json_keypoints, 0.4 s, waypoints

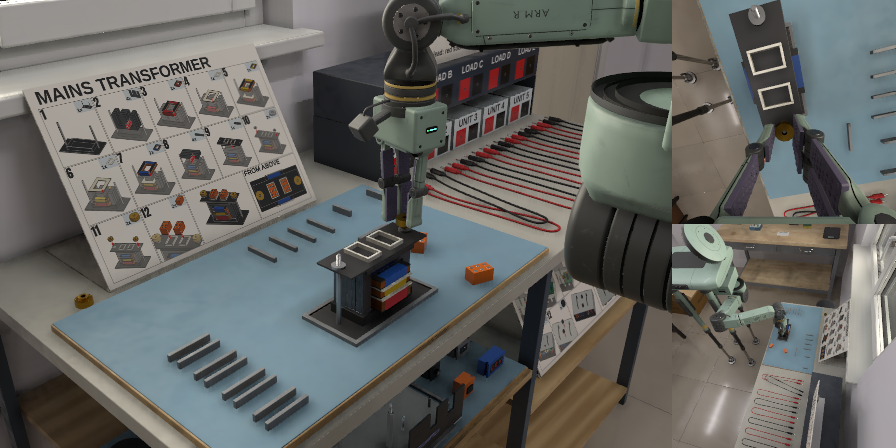R 555 -215 131, -1 0 -100, 93 -36 -1, 22. Base. Camera 171 516 512, 50 -74 -44, -83 -56 0
{"arm": {"points": [556.1, -214.9, 250.7, 535.5, -207.0, 130.9, 574.8, -222.4, 130.5]}, "base": [0.0, 0.0, 0.000]}

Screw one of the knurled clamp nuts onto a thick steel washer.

{"arm": {"points": [557.1, -215.5, 249.7, 545.3, -202.1, 129.7, 568.7, -229.7, 129.8]}, "base": [0.0, -0.1, 0.000]}
